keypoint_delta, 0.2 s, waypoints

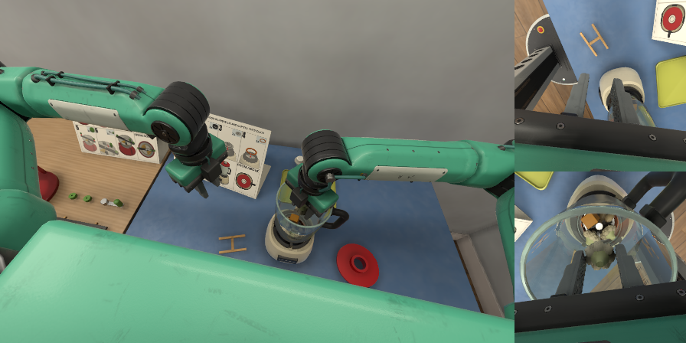R 116 477 222, 0 100 0, 59 0 -81, 37. L -112 400 239, 2 100 0, 60 -1 80, 28. Base. Head 12 54. Camera 1568, 0 82 58, 100 0 0

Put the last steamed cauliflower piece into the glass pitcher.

R499519500503499497498499504 L500500499 B500500500 E501500
